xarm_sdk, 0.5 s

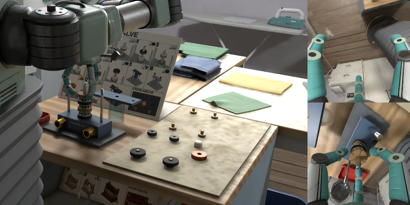R 515 -138 996, 0 0 -100, -92 38 0, 55, tips 0 -35 147, 31 18 147, -31 18 147. L 360 276 1176, 0 0 -100, 0 -100 0, 142, tips 0 82 147, 71 -41 147, -71 -41 147. Base. Camera -762 -519 1429, 94 12 -33, 15 -99 7
right.set_servo_cartesian([514.8, -138.2, 996.0, -179.9, -0.1, -112.4])
right.set_gripper_position(332)
right.move_thumb(0.0, -35.4, 147.1)
right.move_index(31.1, 17.9, 146.8)
right.move_middle(-31.1, 18.0, 146.8)
left.set_servo_cartesian([359.9, 275.7, 1175.7, 179.9, 0.1, 0.0])
left.set_gripper_position(850)
left.move_thumb(0.0, 82.0, 146.6)
left.move_index(71.1, -41.0, 146.5)
left.move_middle(-71.1, -41.0, 146.5)
base.move(0.0, 0.0, 0.0)

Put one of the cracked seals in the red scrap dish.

right.set_servo_cartesian([515.2, -137.9, 993.5, -179.9, 0.0, -112.4])
right.set_gripper_position(273)
right.move_thumb(0.0, -29.7, 147.0)
right.move_index(27.1, 15.2, 146.6)
right.move_middle(-26.5, 15.2, 146.9)
base.move(0.1, 0.2, 0.0)
